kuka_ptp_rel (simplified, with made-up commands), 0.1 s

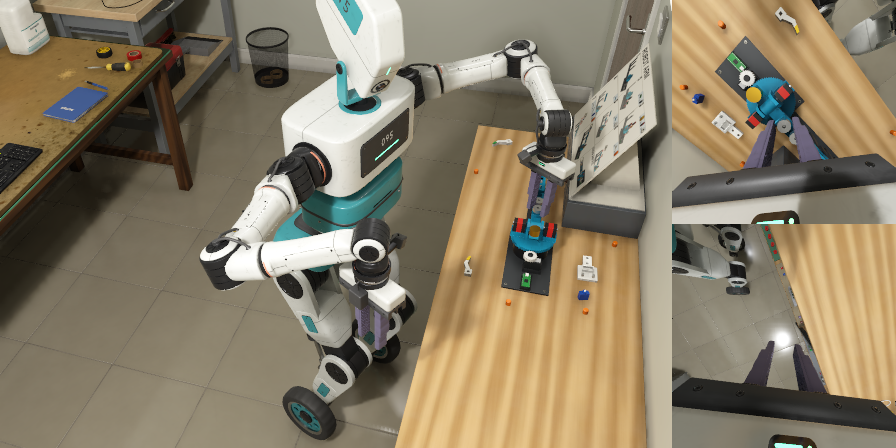R joints 109 75 -86 101 -80 110 -52, 400 -420 1064, 0 0 -100, 98 -17 0, 35. L joints 105 48 -101 101 -80 88 -52, 465 233 970, 0 0 -100, -97 25 0, 32. Torso joints 356. Base. Camera 882 -1102 2110, -47 58 -67, 79 61 -4

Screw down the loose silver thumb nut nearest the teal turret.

L: PTP_REL {A1 0.26, A2 -0.03, A3 0.19, A4 -0.09, A5 0.25, A6 0.36, A7 -0.03}
L: GRIP(38.7)
